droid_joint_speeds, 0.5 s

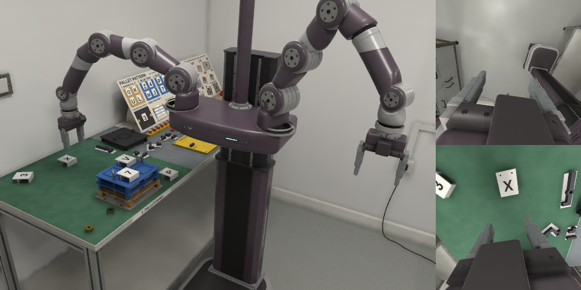R joints 74 58 12 75 0 35 15, 194 -646 126, 0 1 -100, -100 -2 0, 68. L joints 72 24 -2 118 0 41 -72, 173 527 324, 0 0 -100, 0 -100 0, 94. Torso joints 848. Base. Camera 1167 547 817, -80 -42 -43, -48 88 4

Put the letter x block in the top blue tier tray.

[0.09, 0.71, -0.24, -0.77, 0.00, 0.30, -0.09, 0.28, 0.00, 0.00, 0.00, 0.00, 0.00, 0.00, 0.00, 0.00, 0.000, 0.000, 0.000, 0.000]
